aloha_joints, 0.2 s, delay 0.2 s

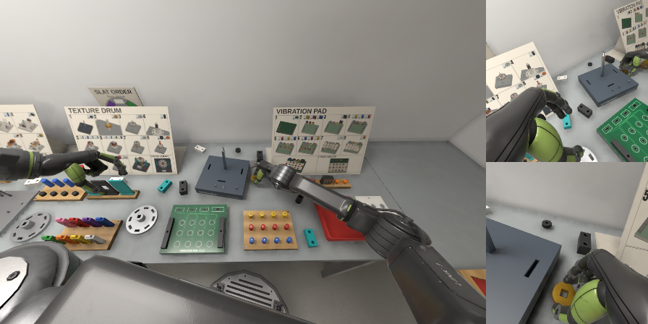R joints 54 16 -79 82 -152 49 -101, 531 75 15, -3 42 -91, 100 8 0, 21, tips 16 20 124, 16 68 125, 6 44 69, -10 40 61, -21 40 55. L joints 78 127 -84 121 126 -49 -12, 259 441 233, 0 -42 -91, -100 0 0, 52, tips 15 -14 124, 24 -80 125, 6 -81 125, -10 -40 66, -21 -39 60. Torso joints 443. Base. Camera 96 22 610, 64 16 -75, 25 -97 0
[1.357, 2.224, -1.475, 2.111, 2.204, -0.863, -0.206, 0.54, 0.015, -0.014, 0.124, 0.024, -0.080, 0.125, 0.006, -0.081, 0.125, -0.010, -0.040, 0.066, -0.021, -0.039, 0.060, 0.939, 0.273, -1.379, 1.428, -2.650, 0.856, -1.755, 0.22, 0.016, 0.020, 0.124, 0.016, 0.068, 0.125, 0.006, 0.044, 0.069, -0.010, 0.040, 0.061, -0.021, 0.040, 0.055, 0.443, 0.000, 0.000, 0.000]

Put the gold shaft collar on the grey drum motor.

[1.357, 2.224, -1.474, 2.111, 2.203, -0.863, -0.206, 0.54, 0.015, -0.013, 0.124, 0.024, -0.080, 0.125, 0.006, -0.081, 0.125, -0.010, -0.040, 0.067, -0.021, -0.039, 0.060, 0.945, 0.278, -1.377, 1.444, -2.649, 0.868, -1.752, 0.07, 0.017, 0.041, 0.120, 0.018, 0.048, 0.119, 0.006, 0.044, 0.064, -0.010, 0.041, 0.057, -0.021, 0.041, 0.052, 0.443, 0.000, 0.000, 0.000]
